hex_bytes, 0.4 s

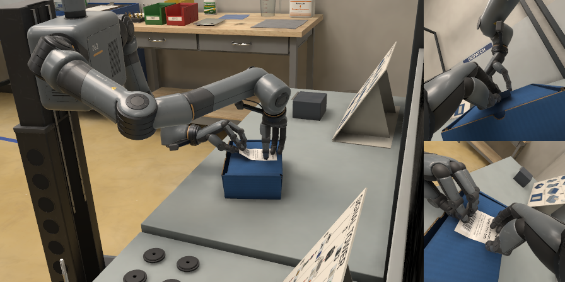R 133 582 1215, -10 99 -12, 29 14 95, 30, tips 17 23 124, 26 70 125, 6 69 124, -15 70 121. L 54 575 1236, 77 54 -35, -59 81 -4, 0, tips 17 -37 123, 24 -50 125, 6 -52 123, -13 -51 121. Base. Camera 1477, -2 41 91, 100 5 0

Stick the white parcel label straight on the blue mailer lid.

800800800800800800AAA8008008008008008008008128118008008008207F4788800800800F977F48538068067998178007CF8088027C0802800800800
